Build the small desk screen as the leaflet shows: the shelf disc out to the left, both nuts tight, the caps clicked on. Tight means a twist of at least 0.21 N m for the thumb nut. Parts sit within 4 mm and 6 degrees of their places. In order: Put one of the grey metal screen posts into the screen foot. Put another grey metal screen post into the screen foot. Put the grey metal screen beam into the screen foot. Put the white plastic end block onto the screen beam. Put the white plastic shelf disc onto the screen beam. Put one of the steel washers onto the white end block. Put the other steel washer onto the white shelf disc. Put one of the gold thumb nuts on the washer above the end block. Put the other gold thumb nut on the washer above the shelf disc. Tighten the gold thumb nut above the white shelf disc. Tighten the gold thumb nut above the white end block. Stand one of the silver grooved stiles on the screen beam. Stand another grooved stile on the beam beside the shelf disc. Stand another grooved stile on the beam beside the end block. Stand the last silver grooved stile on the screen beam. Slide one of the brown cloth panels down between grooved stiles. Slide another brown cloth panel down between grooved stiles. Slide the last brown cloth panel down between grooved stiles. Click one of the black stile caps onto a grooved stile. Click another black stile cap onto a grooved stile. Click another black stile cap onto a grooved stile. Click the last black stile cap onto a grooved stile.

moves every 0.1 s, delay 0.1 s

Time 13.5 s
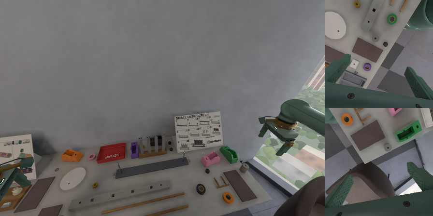C531 R640614349500600500507500600110e628556277 L379614289500600500544500410110e363551218 E489531

R500521500e501521501 L500521499e499521501
R500522500e501521501 L500522500e499521501
R500522500e501522501 L500522500e499521501
R500522500e501521500 L500522500e499520501
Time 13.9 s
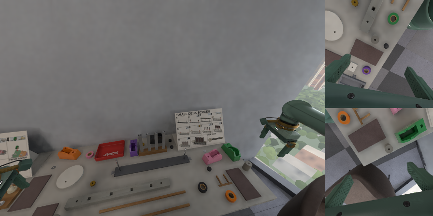C531 R640614347500600500507500600110e628557276 L379614287500600500544500410110e363552217 E489531

R500521499e501521500 L500521499e499519501
R500520499e501519500 L500520499e499518501
R500518499e501517501 L500518499e499517501
R500516500e501516501 L500517500e499516501
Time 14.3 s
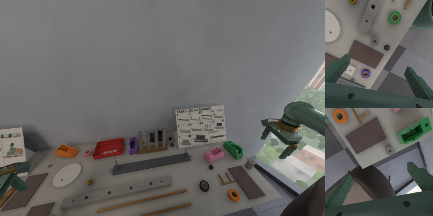C531 R641615345500600500507500600110e629556273 L379615285500600500544500410110e363550215 E489531

R500516500e501516501 L500517500e499515502
R500516500e501515501 L500516500e499514501
R500517500e501515501 L500516499e499514501
R500517499e502515500 L500517499e499515502
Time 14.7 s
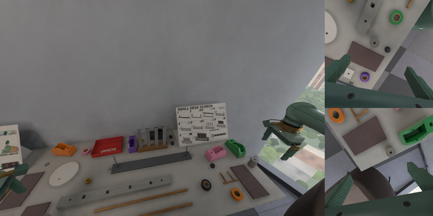C531 R641615343500600500507500600110e630557272 L380615284500600500544500410110e363550214 E489531

R500519499499500500500e502517500 L500519500e499516502
R500521500e502519501 L500521500e499518502
R500523500e502521500 L500522500e499519501
R500523500e502520499 L500524499e499519502
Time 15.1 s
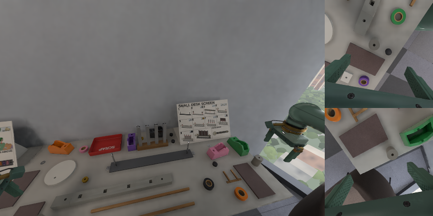C531 R642614340500600499507501600110e631554269 L380614280500600500544500410110e363547211 E489531

R500523499e502519499 L500523499e499518502
R500522499e502519499 L500522500e499517502
R500520499e502517499 L500520500e499515501
R500516500e502514499 L500516499e499513501
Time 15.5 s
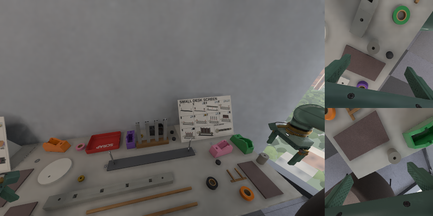C531 R642614337500600499507501600110e633553266 L381613277500600500544500410110e363546208 E489531

R500512500501500500500e502511499 L500512499e500509500
R500508500e501508499 L500508499
Re500504499 L500504499e500502500
Re500503500 Le500501501
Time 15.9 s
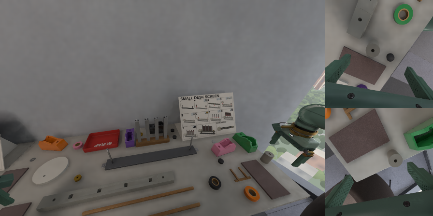C531 R643612334500600500507500600110e634551262 L381612274500600500544500410110e363542206 E489531

R500501499
hold
hold
hold
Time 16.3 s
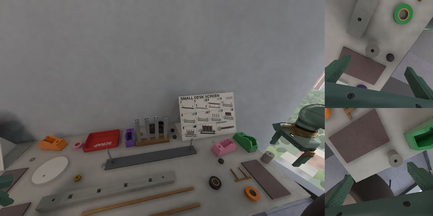C531 R643612334500600500507500600110e634551262 L382612274500600500544500410110e363542205 E489531

E505508
E519529
E535553
E543566
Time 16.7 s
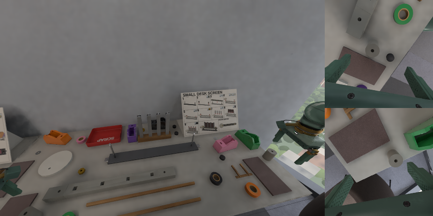C534 R647610329500600500511500599110e635549258 L383610279500600500540500409110e363541211 E491534

E537556
hold
hold
hold
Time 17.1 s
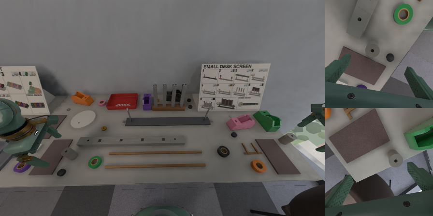C546 R659606310500600500525500597110e638545241 L391606297500600500527500404110e362536232 E499546

hold
hold
hold
R501501501500500500460 L500502501500500500460
R503506506500500500460 L499512504500500500460
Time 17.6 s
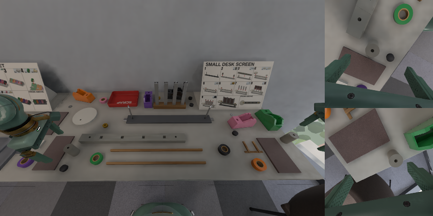C547 R660606308500600500526500597110e638545239 L392606298500600500526500403110e362536234 E500547

R506512512500500500460 L499522507500500500469
R507518517500500500485 L499526509
R508521519 L499523507
R507519516 L499514504
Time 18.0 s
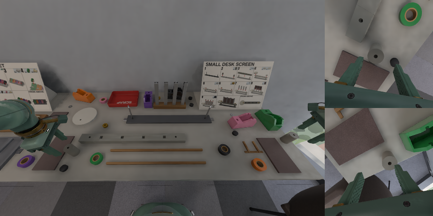C547 R663611313499600500526501597062e636552245 L392615301500600500526499403062e362542237 E500547

R505515511
R503508505
hold
hold
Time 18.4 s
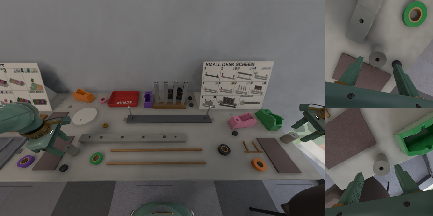C547 R664617317499600500526501597062e633558252 L392617302500600500526500403062e362544239 E500547

hold
R502511503501499500500e498502505 L500511502
R503522505 L500522504500499500500
R502525505 L501525503
